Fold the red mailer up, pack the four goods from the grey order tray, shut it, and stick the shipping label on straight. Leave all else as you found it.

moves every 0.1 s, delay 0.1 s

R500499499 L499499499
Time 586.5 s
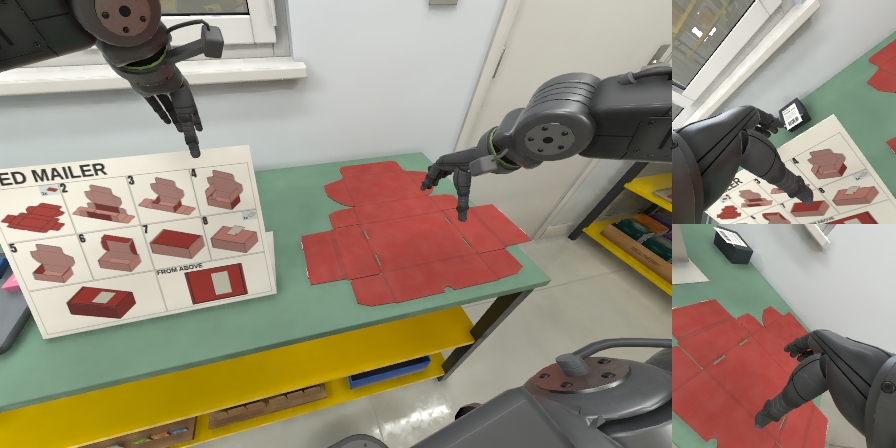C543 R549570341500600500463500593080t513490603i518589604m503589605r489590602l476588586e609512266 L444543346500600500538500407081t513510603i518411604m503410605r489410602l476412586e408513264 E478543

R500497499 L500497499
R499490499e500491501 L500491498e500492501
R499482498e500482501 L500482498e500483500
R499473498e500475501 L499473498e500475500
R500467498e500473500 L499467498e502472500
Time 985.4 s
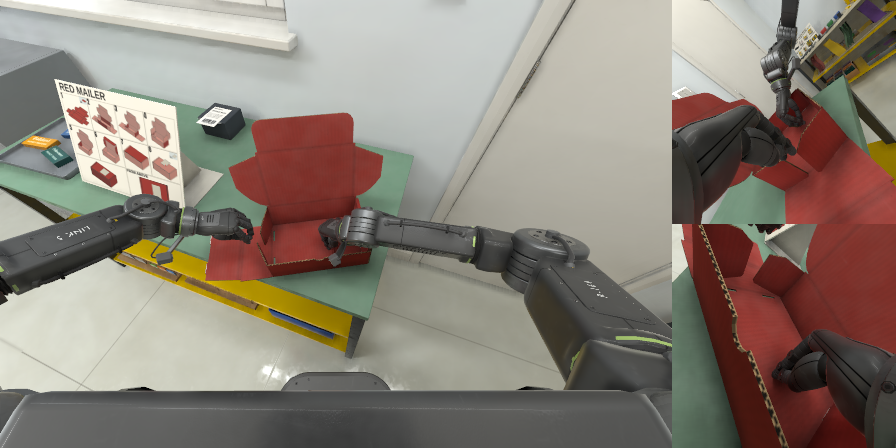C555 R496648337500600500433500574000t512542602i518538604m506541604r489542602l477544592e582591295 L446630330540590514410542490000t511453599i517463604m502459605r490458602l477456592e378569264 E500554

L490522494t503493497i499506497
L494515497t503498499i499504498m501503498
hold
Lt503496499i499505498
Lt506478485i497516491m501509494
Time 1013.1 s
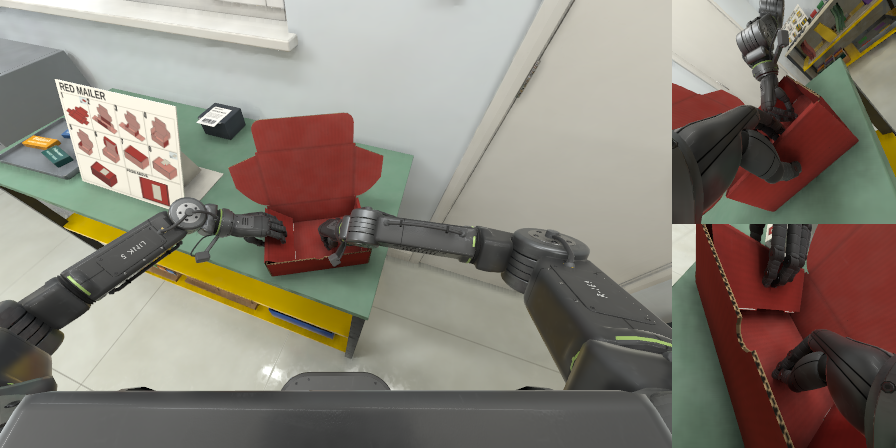C555 R496648337500600500433500574000t512541602i518538604m506541604r489542602l477544592e582591295 L459638334529595514405530490035t513482604i518433605m504434605r489437602l477438592e388591265 E500554

L499505500499499506500r500502500l500501500
L499505500499499506500i500505500
L499506500498499506500t500495499i500506499m500504499l500502500
L500507500498500506500t500494499i500506499m500504499r500501500
L500506501498500504500t500493499m500504499r500501500l500502500
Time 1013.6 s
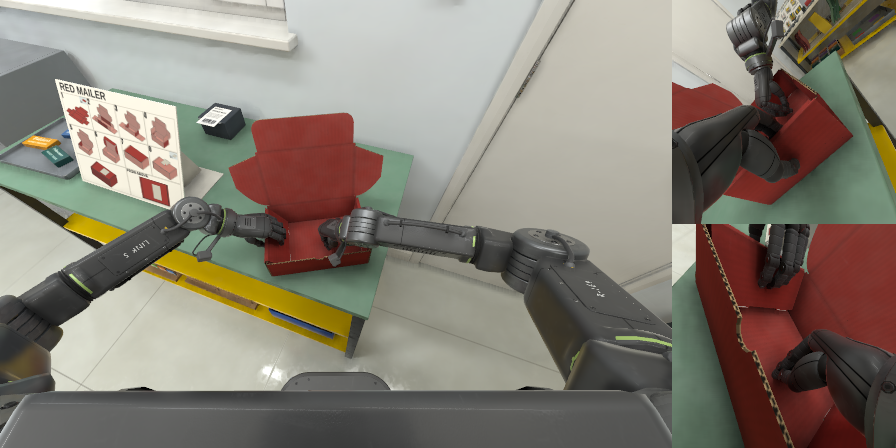C555 R496648337500600500433500574000t512541602i518538604m506541604r489542602l477544592e582591295 L458639334521597513403522488028t513478603i518437605m504437605r489439602l477439592e388590267 E500554

Lt501492499i500505500m500504500r500502500
Lt501492499i500505500l500502500
L501502500t500491498i500506499m500504500r500502500
Lt500495499i500504500l500502500
Lt500498500i500502500m500501500l500502500
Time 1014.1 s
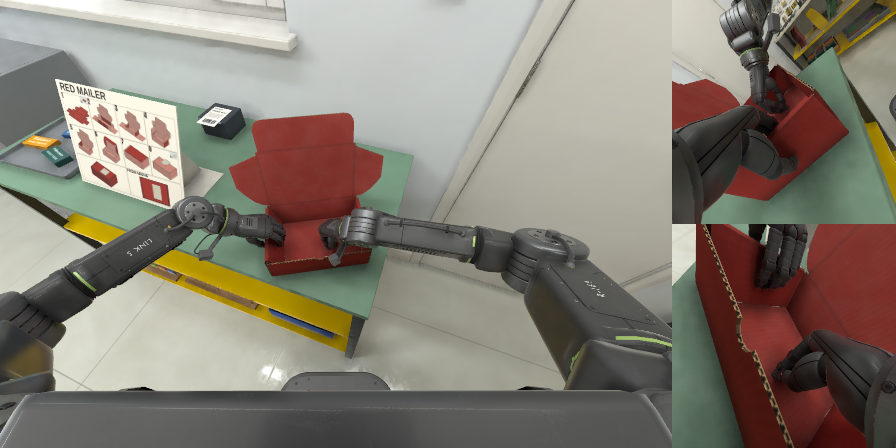C555 R496648337500600500433500574000t512541602i518538604m506541604r489542602l477544592e582591296 L458640334517598512403519488020t513474603i518442605m504442605r489441602l477442592e389590268 E500554

Lt500501500i500499500
L502502500500500501500t501492498i499503499m500502499r500501500
L502502500499500503500t501484495i499508498m500504499r500502500
L501502500499499504500t502482494r500503499
L501502500499499505500t502481493i500509498m500505499l500501500
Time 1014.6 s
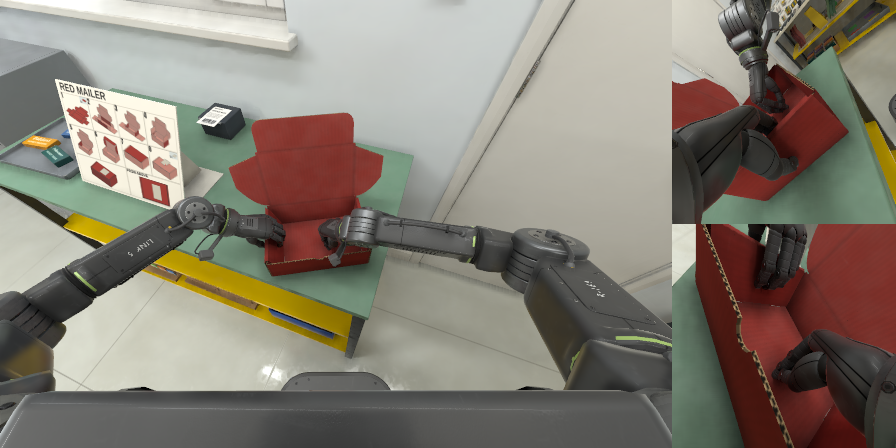C555 R496648337500600500433500574000t512541602i518538604m506541604r489542602l477544592e582591295 L458641334516598511402518487019t513474603i517443605m504443604r489443602l477444592e389590268 E500554

L501502500499499505500t502481493i500510498m500506499r500503499l500502500
L501502499499500505500t502480492r500502500
L501503499499500505500t502479492i500511497m500507498
L501504499499500506500t503477491i500512497m500508498l500502500
Lt503476490i500513496r501503499
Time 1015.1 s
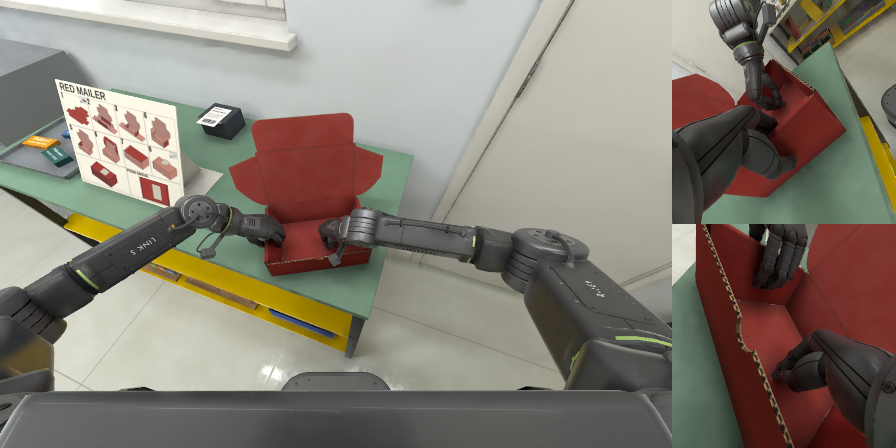C555 R496648337500600500433500574000t512541602i518538604m506541604r489542602l477544592e582591295 L458641334510599510402511486016t513472603i518444605m504444605r489444602l477445592e389589270 E500554

Lt503475489i499514496
L500504499t504474488m500508497
Lt504473487i499515495m500509497l500502499
hold
Lt504471486i500516495
Lt504470485m501509497
L499503499
hold
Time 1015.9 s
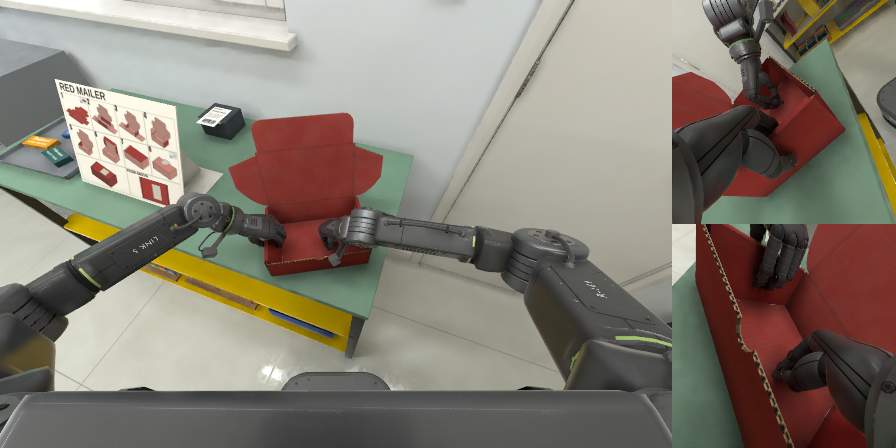C555 R496648337500600500433500574000t512541602i518538604m506541604r489542602l477544592e582591295 L458641334506599510401507487015t513472603i518444605m503444604r490445601l477447591e389589270 E500554

L499502499
L498502499
L498501499
L498500499i499517494m500510497
L498500499
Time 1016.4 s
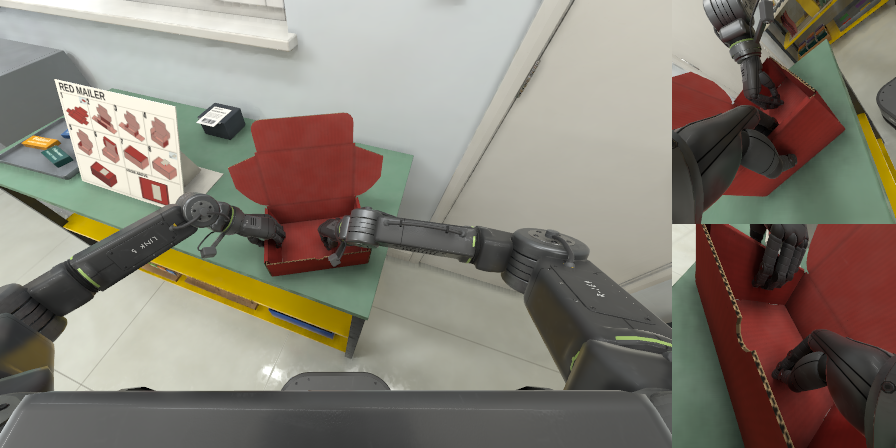C555 R496648337500600500433500574000t512541602i518538604m506541604r489542602l477544592e582591295 L457641334506599510401507487015t513471603i518444605m504444604r490444601l477447591e389589270 E500554

L498499499500499501500
L498499499
L498499499
hold
hold
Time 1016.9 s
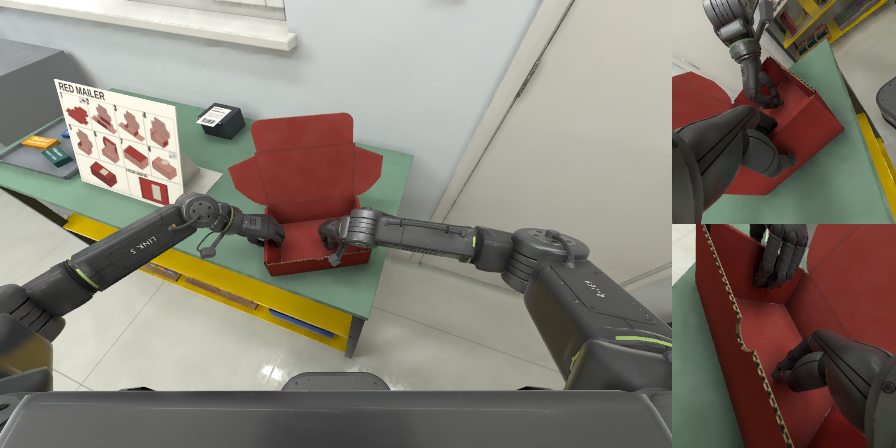C555 R496648337500600500433500574000t512541602i518538604m506541604r489542602l477544592e582591295 L457640334506599510401507486014t513470603i517444605m503444605r490444602l477447591e388588270 E500554

hold
hold
hold
L498499499
L497500499m501511496r500504499l501502500
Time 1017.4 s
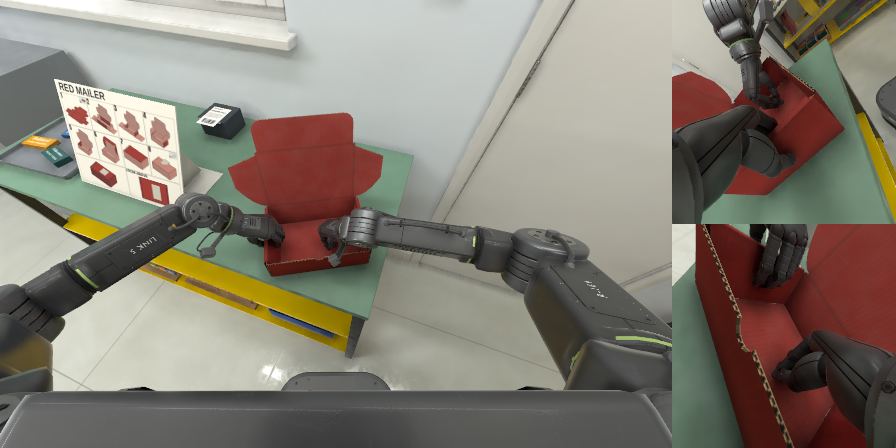C555 R496648337500600500433500574000t512541602i518538604m506541604r489542602l477544592e582591295 L457640333506599510401507486013t513470603i517444605m503444605r490444602l477447591e388588270 E500554

L496500500
L496499500
L495499500
L495499499t504474486i500518494
L494499499
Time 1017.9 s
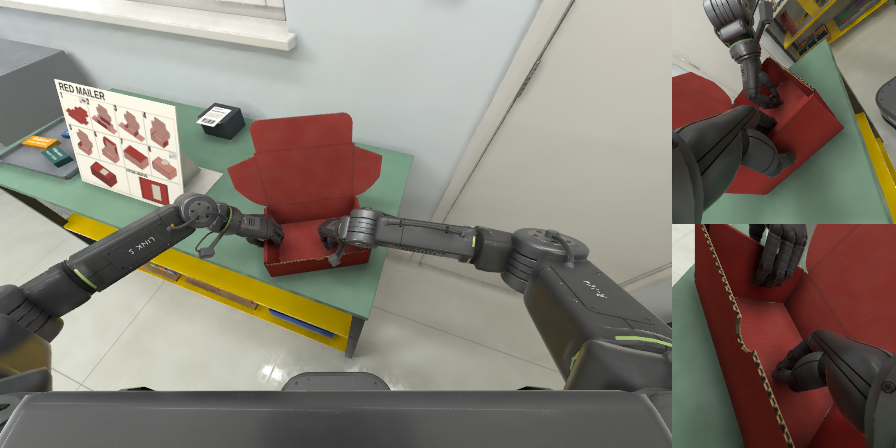C555 R495648337500600500433500574000t512542602i518538604m506541604r489542602l477544592e582591295 L456640333506599510401507486012t513469603i517444605m504444605r490444602l477446592e388588269 E500554

L494499499
hold
Lt503476488r500504499l500503499
hold
hold
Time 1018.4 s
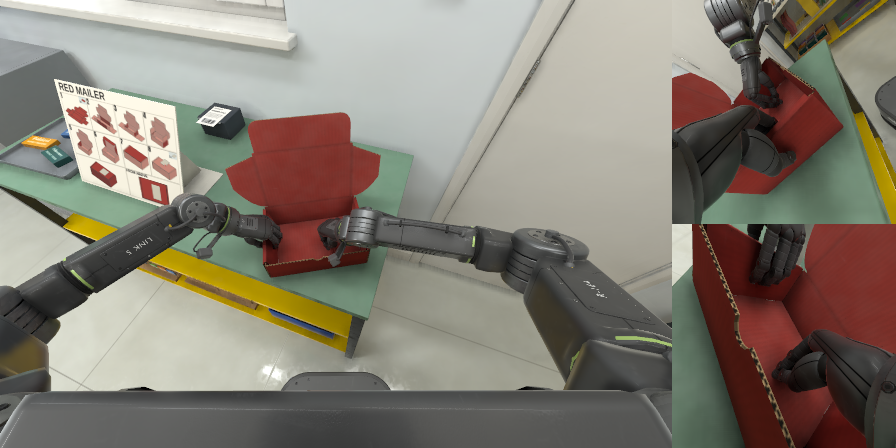C555 R495648337500600500433500574000t512542602i518538604m506541604r489542602l477544592e582591295 L455640333506599510401507486011t514468603i518444605m504444605r490445601l478447592e387588269 E500554

hold
hold
hold
hold
hold
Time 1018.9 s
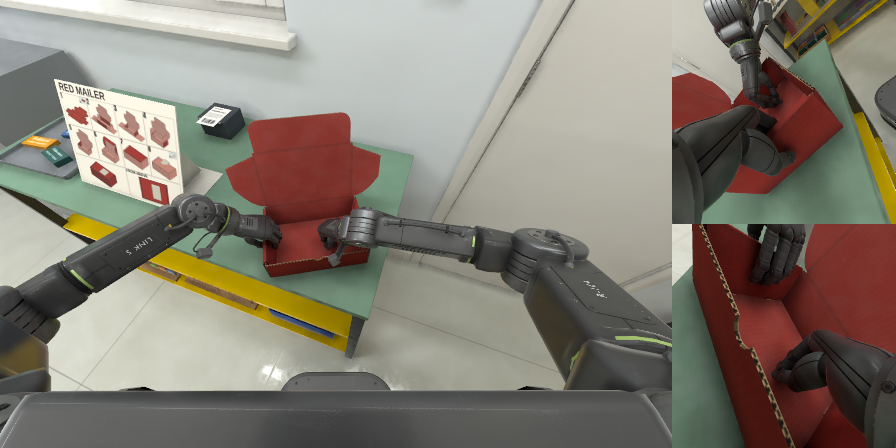C555 R495648337500600500433500574000t512542602i518538604m506541604r489542602l477544592e582591295 L455640333506599510401507486010t514467603i518445605m504445605r490445601l477447591e387588269 E500554

hold
hold
Lt502478488r500505499
hold
hold
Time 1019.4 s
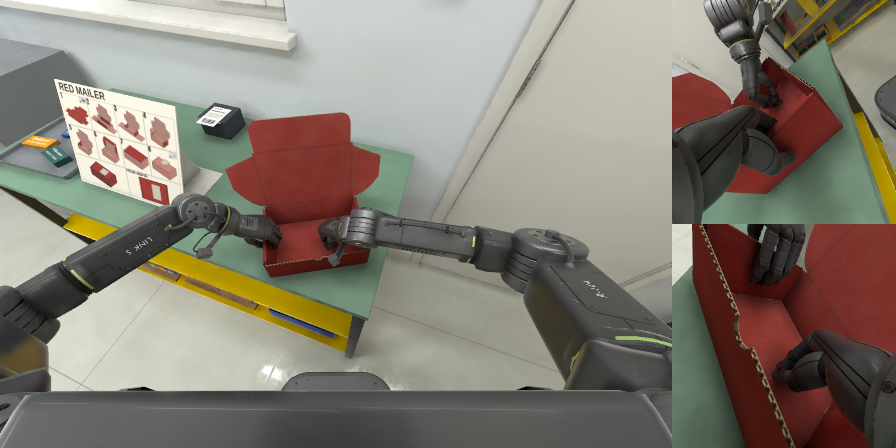C555 R495648337500600500433500574000t512542602i518538604m506541604r489542602l477544592e582591295 L455640333506599510401507486009t514467603i518445605m504445604r489446601l477447591e387588269 E500554

hold
hold
hold
hold
L497499500500500499500
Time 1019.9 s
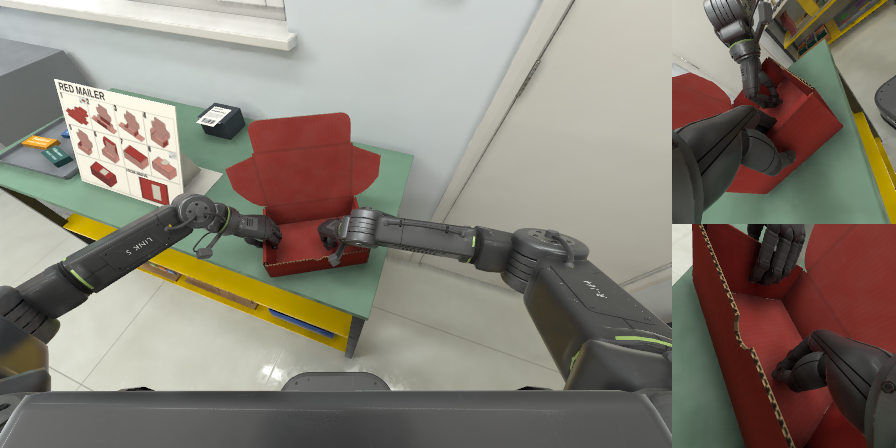C555 R495648337500600500433500574000t512542602i518538604m506541604r489542602l477544592e582591295 L455640333506599510401507486009t514467603i518446605m504446604r489446602l477447591e387588269 E500554

L497499500500500497500t502476487i498519493m500513495r501505498l501502500
L497499500501499495500
L497499500501499495500
L497498500501499494500t503477488r500502500l499501500
L497498500501499494500
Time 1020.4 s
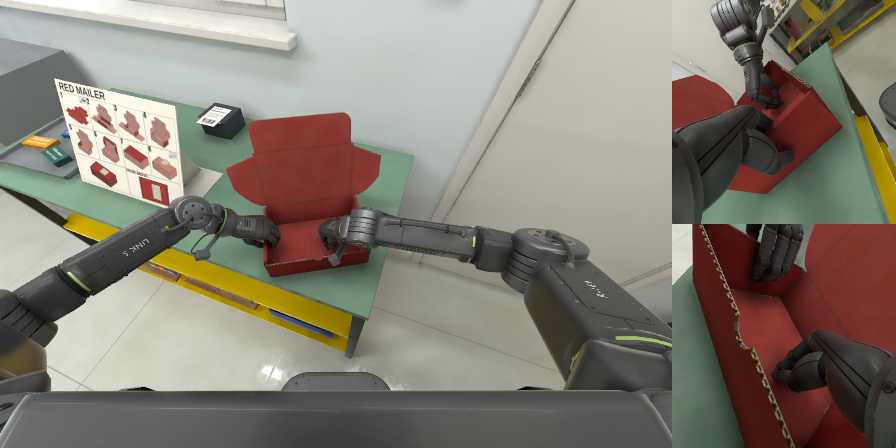C555 R496648337500600500433500574000t512542602i518538604m506541604r489542602l477544592e582591295 L455641333511599510402512487004t513465602i516449604m504449604r490448601l478447592e387588267 E500554

L497498500501499494500
L497498500501499494500
L498498501501500494500
L498498501501500494500t503478489i501517493m500511495r500504499l500504499
L498498500501499494500
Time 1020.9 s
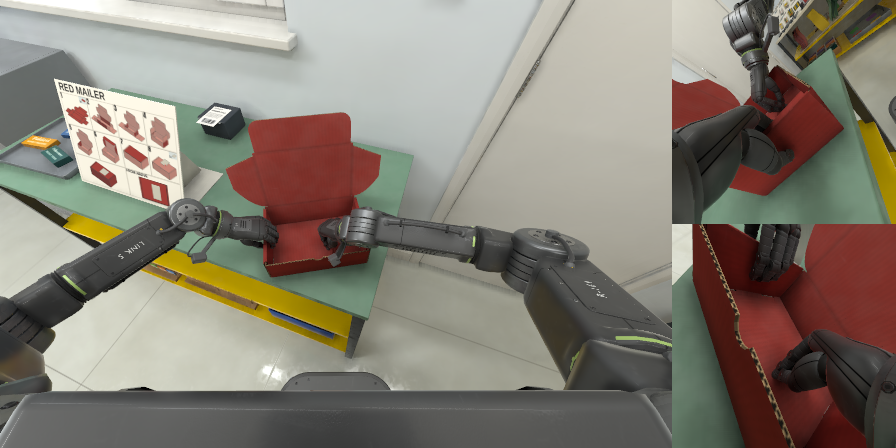C555 R496648337500600500433500574000t512542602i518538604m506541604r489542602l477544592e582591295 L455641333520597511403521487004t513464602i516448604m504448604r490447602l477446592e387589265 E500554

L498497500501499494500
L497498500502499494500
L497498501502499494500
hold
Li501518493m500512495r501505498l501505499
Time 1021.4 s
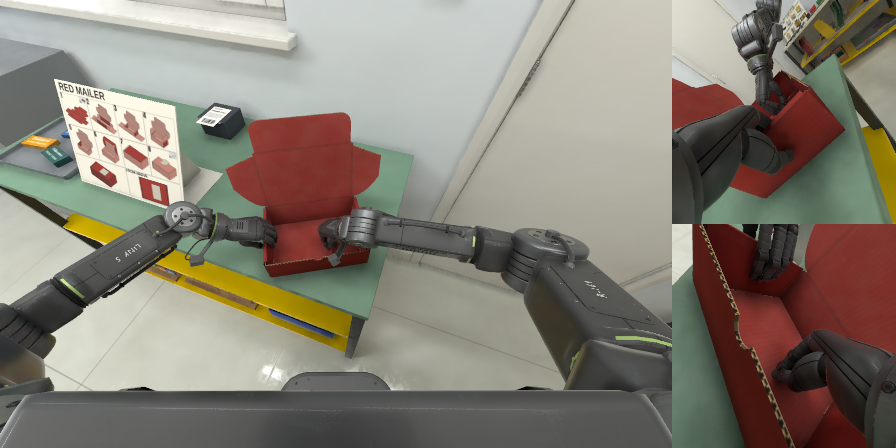C555 R496648337500600500433500574000t512542602i518538604m506541604r489542602l477544592e582591295 L455641333527595512405529487004t513465602i516449604m504448604r489447602l477445592e387590264 E500554

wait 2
Li499516493m501511495
hold
L498498500500499500500
L498498500500499503500
L499499500500499505500
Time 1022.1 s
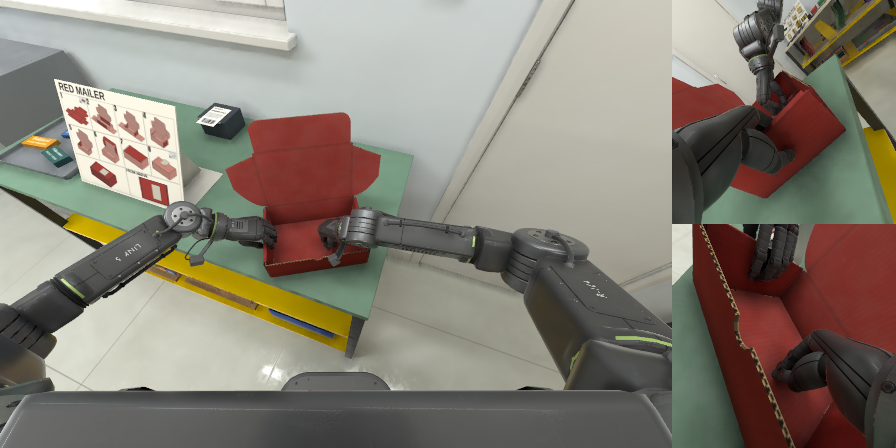C555 R496648337500600500433500574000t512542602i518538604m506541604r489542602l477544592e582591295 L455641333527595512405529487004t513465603i519449605m503449605r490447602l478445592e387591264 E500554

L500499500500499507500
L501500500499499508500t502478489
L501500500499499508500
L502500500499500508500
L502500501499500508500
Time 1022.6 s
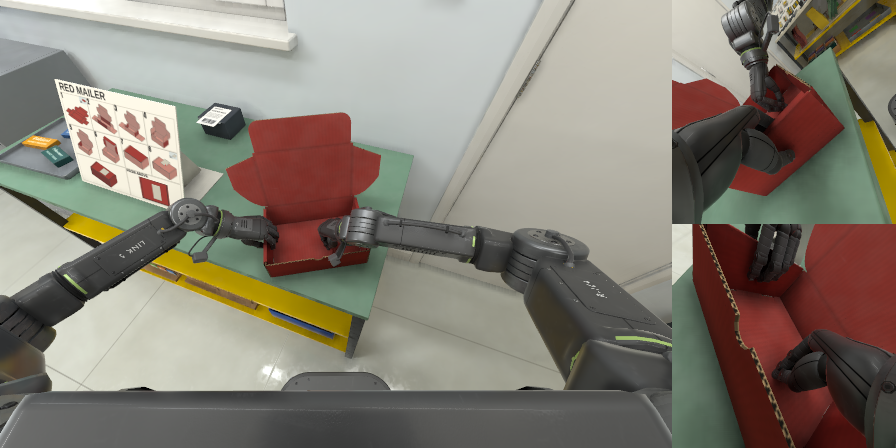C555 R496648337500600500433500574000t512542602i518538604m506541604r489542602l477544592e582591295 L455641333517598511403518486004t513465603i519449605m503449605r490448601l478447592e387589266 E500554

L502501501499500508500
L502501501499499508500
L502502500499499508500
L502502500499499508500
L502502500499500507500
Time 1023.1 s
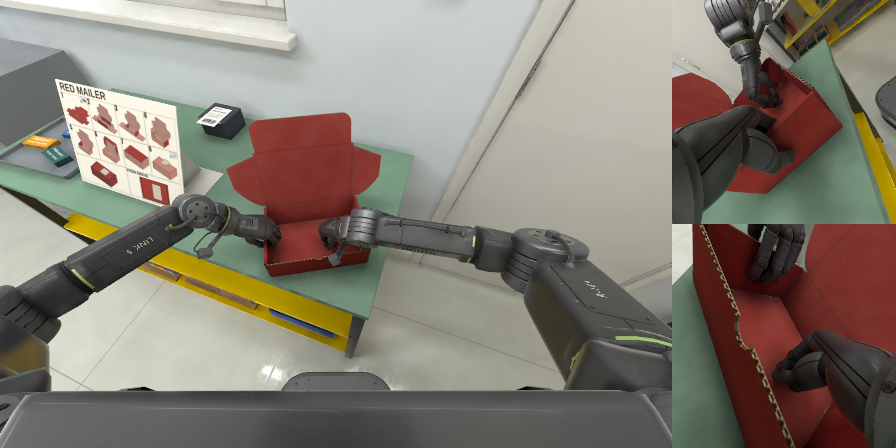C555 R496648337500600500433500574000t512542602i518538604m506541604r489542602l477544592e582591295 L456641333505599510401506486004t513466603i519450604m503450604r490449601l478449591e388588269 E500554

Lt502476487i498514494l501501500
hold
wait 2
R503498499
R503489499
R502474499
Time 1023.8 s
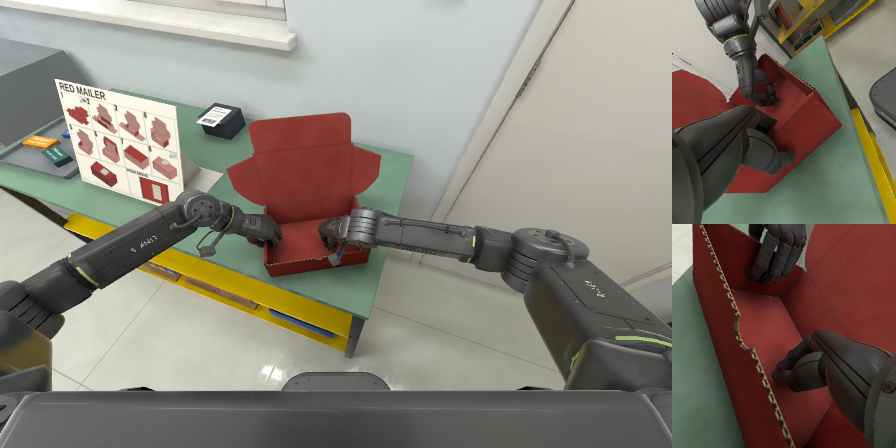C555 R496648337500600500433500574000t512542602i518539604m506542604r489542602l477544592e582591295 L456641333500600509401502486004t513467603i518450604m503450604r490450601l479450591e389587271 E500554

R500460499 L500502500
R494454496503499503500
R489454492506499506500e505487505 Lr500503499l499500500
R484457489510499509500
R479460486511499510500
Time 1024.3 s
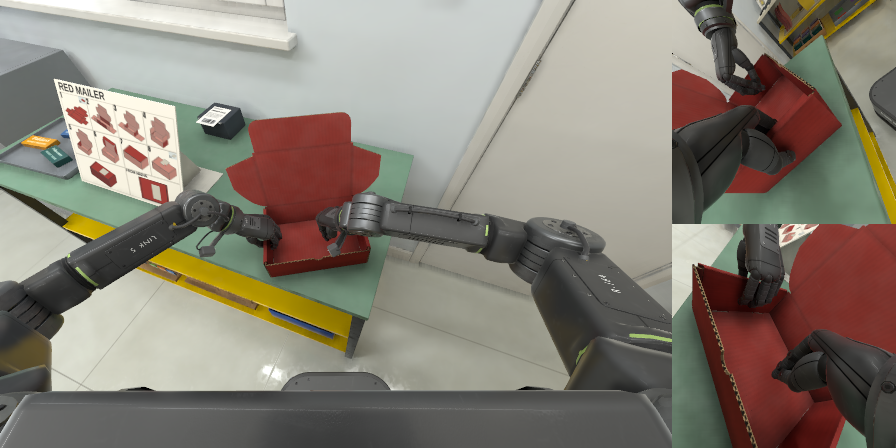C555 R495633336497600503433496574000t512542602i518539604m506542605r489542602l477544592e584586297 L456641333500600509401502487004t513467603i518450604m503450604r490450601l478450591e388587270 E500554

R472471482511499510500
R465482477510500510500
R460491474510500509500
R459494472509500509500
R464496475508500508500e474520497
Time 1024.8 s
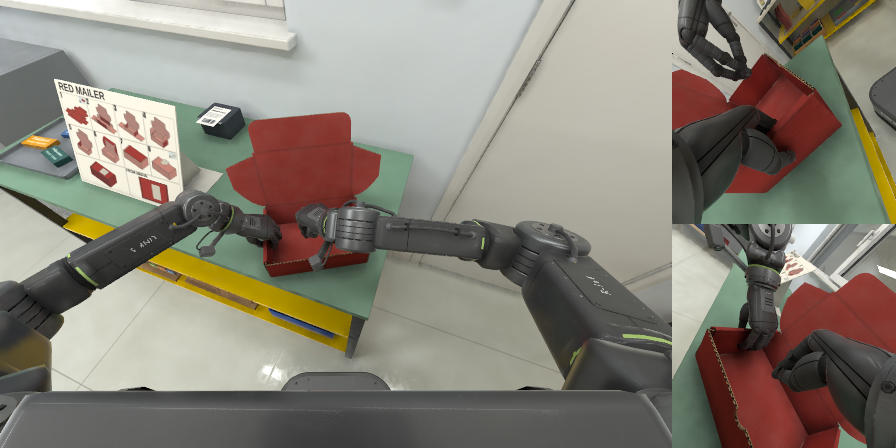C555 R482621328484597518434476571000t512542602i518539604m506542605r489542602l477544592e580590297 L456640333500600509401502487004t513467603i518450604m503450604r490450601l478450591e388587270 E500554

R472496481506500506500
R483498489504500504500
hold
hold
hold
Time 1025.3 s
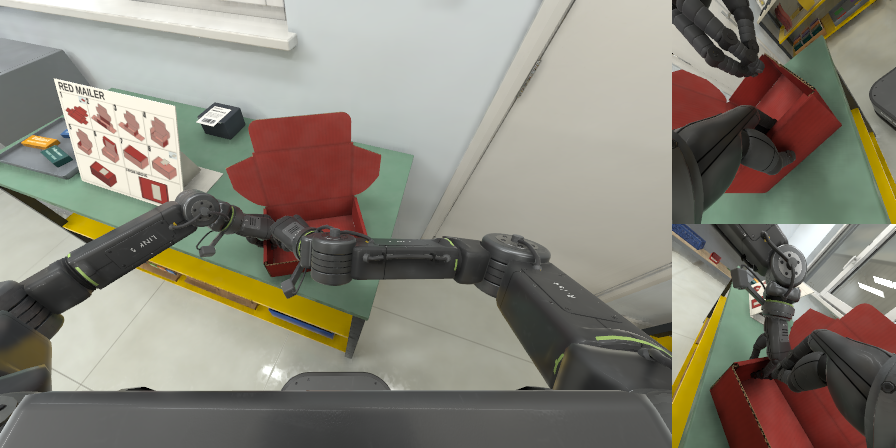C555 R471620322476594526437465569000t512542602i518538604m506542605r489542602l477544592e571596296 L456640333500600509401502487004t513467603i518450604m503450604r490450601l478450591e388587270 E500554

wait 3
R501500500
hold
hold
Rt505522488i499492496m498494497
Rt515527484i501515504m498501501r500505502
Rt525531480i503544502m498530507r497525504l497507502 Lr500504498
Rt530532475i502566488m500568496r495554498l488529499
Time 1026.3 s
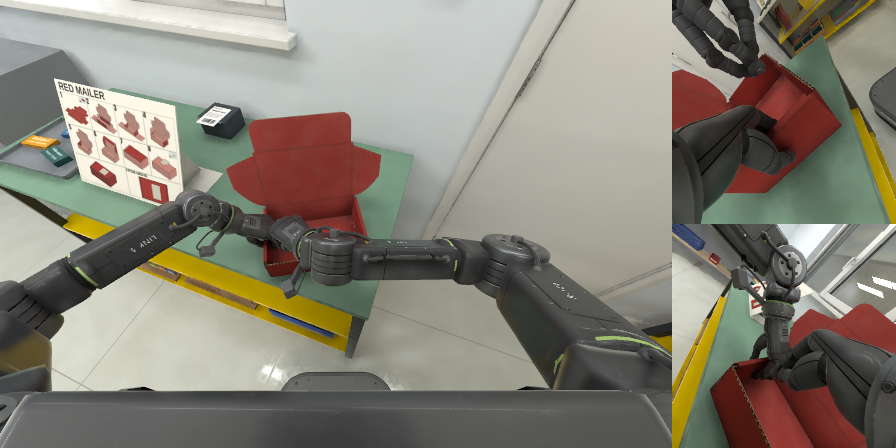C555 R471620322476594526437465569000t514546601i522542605m505543605r489543603l477544592e571596296 L456640333500600509401502487004t513467603i518450604m503450604r490450601l478450591e388587270 E500554

Rt530530470i500565473m499576484r496565485l487547489
Rt517522471i499541475m499557474r499554477l493546482
Rt504513482i499521482m499524483r501526484l499531482
Rt499506492i498504496m500506494r501507494l500513490
Rt499495503i494483514m499483511r501492506l501503497
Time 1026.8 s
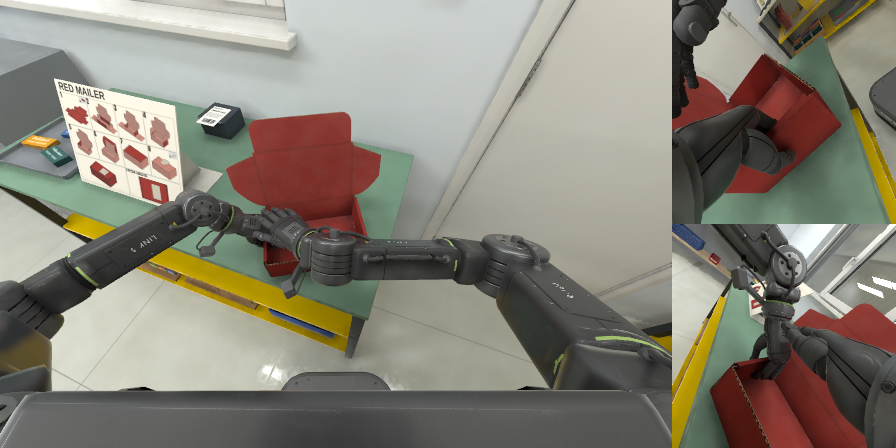C555 R471620322476594526437465569024t550584565i523618584m504625590r485616588l465596579e571596296 L456640333500600509401502487004t513467603i518450604m503450604r490450600l478450591e388587270 E500554

Rt496482510i491453525m499443515r502461514l503483510
Rt488470511i494431521m501418489r505427497l510451509
Rt477462503i498439508m502432465r506428466l514436484
Rt476468495i500462498m503465459r504456455l512451466
Rt483478496l508479469
